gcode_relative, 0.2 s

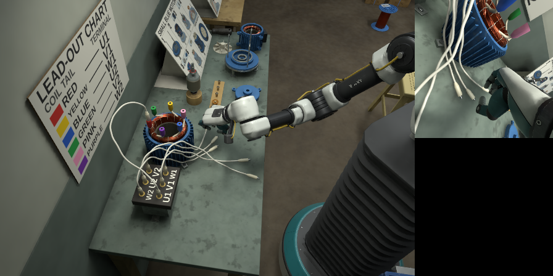R 428 -496 47, -20 -19 -96, 62 -78 3, 11, tips 17 29 107, 17 66 108, 6 44 74, -10 40 66, -22 39 60. Base. Camera 834 143 911, -33 -55 -77, -86 51 0

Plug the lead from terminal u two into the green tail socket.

G91 G1 X0.5 Y-0.4 Z-16.9 A0.1 B0.0 C-0.2 S11.3
